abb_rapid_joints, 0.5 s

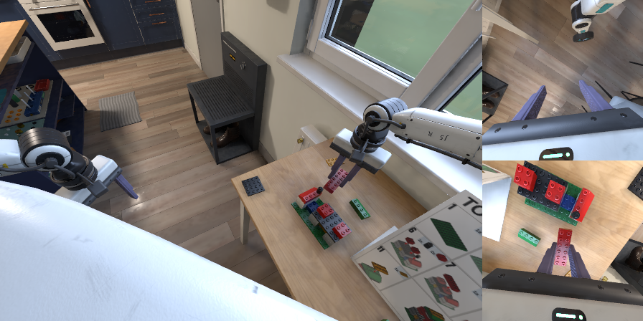R joints 87 18 -111 64 -83 69 71, 565 -136 69, 1 -1 -100, 43 90 0, 30. L joints 89 110 -117 134 -110 70 -63, 218 427 81, 1 0 -100, -100 0 -1, 86. Torso joints 396. Base. Head 22 52. Camera 140 28 593, 57 23 -79, 38 -93 0
T_ROB_R: MoveAbsJ [86.9,17.8,-110.9,63.5,-83.2,69.3,70.5], vmax, fine, tool0;
T_ROB_R: g_MoveTo 30.5;
T_ROB_L: MoveAbsJ [88.9,110.3,-116.8,133.9,-109.7,69.7,-63.3], vmax, fine, tool0;
T_ROB_L: g_MoveTo 85.6;
Set_torso [396.1];
Set_base [0.0,0.0,0.0];
Set_head [22.1,52.1];

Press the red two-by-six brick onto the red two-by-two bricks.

T_ROB_R: MoveAbsJ [95.1,28.0,-111.4,88.4,-84.7,71.3,48.3], vmax, fine, tool0;
T_ROB_R: g_MoveTo 18.5;
T_ROB_L: MoveAbsJ [88.4,110.3,-116.2,134.0,-109.6,69.7,-63.2], vmax, fine, tool0;
